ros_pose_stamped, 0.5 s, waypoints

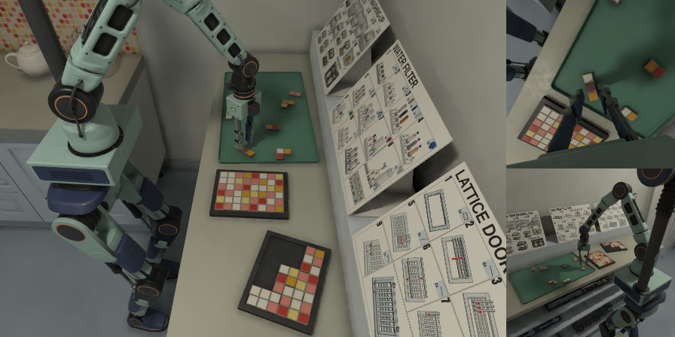R 433 166 60, 0 0 -100, 60 80 0, 33. Base. Camera 515 -697 835, -4 69 -73, 100 7 1
pose: {position: {x: 0.4328, y: 0.1656, z: 0.0596}, orientation: {x: -0.318, y: -0.948, z: 0.000, w: 0.000}}
gripper: {position: 0.0326}
base: {forward: 0.0000, left: 0.0000, turn_left: 0.000}

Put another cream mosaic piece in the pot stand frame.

pose: {position: {x: 0.4341, y: 0.1655, z: 0.0313}, orientation: {x: -0.319, y: -0.948, z: 0.000, w: 0.000}}
base: {forward: -0.0001, left: -0.0002, turn_left: 0.000}
